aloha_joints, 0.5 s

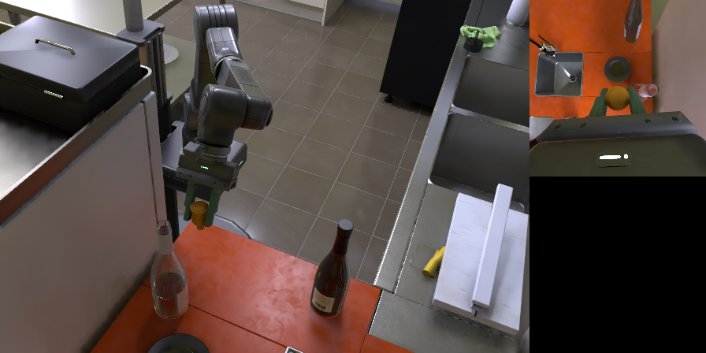R joints 51 33 48 -17 73 -145, 375 -587 341, 5 -51 -86, -100 -9 -1, 34. Torso joints 455. Camera 733 -1199 1106, -26 69 -68, 91 40 7
[0.888, 0.584, 0.839, -0.301, 1.267, -2.524, 0.31, 0.455]

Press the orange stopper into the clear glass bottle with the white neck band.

[0.894, 0.580, 0.806, -0.292, 1.293, -2.559, 0.23, 0.455]
